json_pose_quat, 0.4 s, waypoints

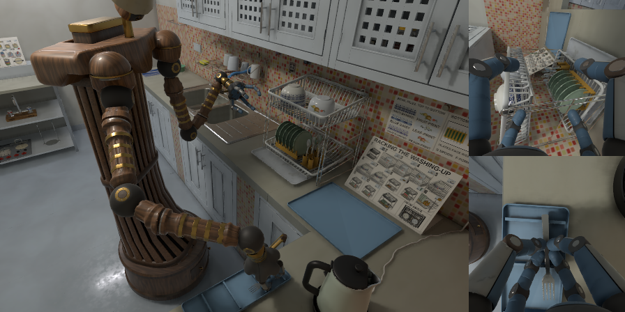R 765 -526 36, 22 26 -94, 11 -96 -24, 11, tips 0 -15 177, 13 0 178, 1 16 179, -16 -1 179. L 498 409 322, 78 -55 -32, -61 -52 -59, 130, tips 0 75 179, 74 0 179, 0 -75 179, -74 0 179. Base. Camera 799 -1179 980, -20 82 -54, 97 24 0
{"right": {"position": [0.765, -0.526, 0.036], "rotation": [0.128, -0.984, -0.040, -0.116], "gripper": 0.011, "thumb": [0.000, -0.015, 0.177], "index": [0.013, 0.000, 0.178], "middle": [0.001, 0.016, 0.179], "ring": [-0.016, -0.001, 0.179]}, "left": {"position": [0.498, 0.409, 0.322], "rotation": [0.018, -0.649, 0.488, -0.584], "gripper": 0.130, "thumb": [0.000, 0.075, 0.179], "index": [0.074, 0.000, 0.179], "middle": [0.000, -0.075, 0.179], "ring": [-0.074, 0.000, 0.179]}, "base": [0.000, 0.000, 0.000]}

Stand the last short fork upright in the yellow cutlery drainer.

{"right": {"position": [0.764, -0.526, 0.068], "rotation": [0.128, -0.984, -0.041, -0.115], "gripper": 0.000, "thumb": [0.000, -0.013, 0.177], "index": [0.012, 0.000, 0.177], "middle": [-0.002, 0.012, 0.176], "ring": [-0.011, 0.001, 0.176]}, "left": {"position": [0.498, 0.409, 0.323], "rotation": [0.017, -0.649, 0.487, -0.584], "index": [0.075, 0.000, 0.179], "ring": [-0.075, 0.000, 0.179]}}
